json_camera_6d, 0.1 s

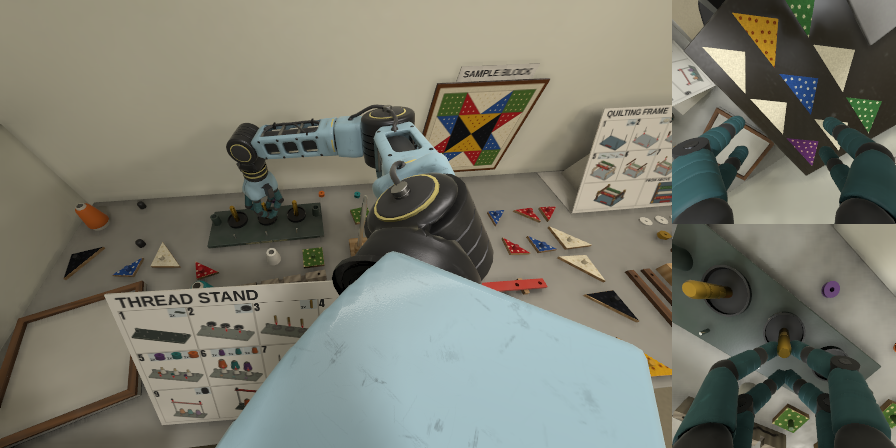R -194 -39 744, 0 61 79, 72 -55 42, 6, tips 18 -11 129, 19 12 130, -19 5 131, -19 -4 131. L -483 344 136, 0 61 79, -55 66 -51, 80, tips 18 48 131, 19 -48 131, -19 -49 131, -19 48 131. Base. Head -64 52. Camera 632, 0 -61 -79
{"right": {"position": [-0.194, -0.039, 0.744], "rotation": [-0.696, -0.567, 0.441, 0.718, -0.551, 0.424], "gripper": 0.006, "thumb": [0.018, -0.011, 0.129], "index": [0.019, 0.012, 0.130], "middle": [-0.019, 0.005, 0.131], "ring": [-0.019, -0.004, 0.131]}, "left": {"position": [-0.483, 0.344, 0.136], "rotation": [0.833, 0.439, -0.337, -0.554, 0.659, -0.510], "gripper": 0.080, "thumb": [0.018, 0.048, 0.131], "index": [0.019, -0.048, 0.131], "middle": [-0.019, -0.049, 0.131], "ring": [-0.019, 0.048, 0.131]}, "base": [0.000, 0.000, 0.000], "head": [-1.111, 0.910]}

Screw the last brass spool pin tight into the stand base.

{"right": {"position": [-0.199, -0.037, 0.743], "rotation": [-0.516, -0.679, 0.522, 0.856, -0.406, 0.319], "gripper": 0.000, "thumb": [0.019, 0.012, 0.117], "index": [0.018, -0.024, 0.105], "middle": [-0.019, -0.032, 0.102], "ring": [-0.019, 0.033, 0.101]}, "left": {"position": [-0.483, 0.344, 0.137], "rotation": [0.833, 0.439, -0.338, -0.554, 0.658, -0.510], "gripper": 0.081, "thumb": [0.018, 0.048, 0.131], "index": [0.019, -0.048, 0.131], "middle": [-0.019, -0.048, 0.131], "ring": [-0.019, 0.048, 0.131]}, "base": [0.000, 0.000, 0.000], "head": [-1.111, 0.910]}
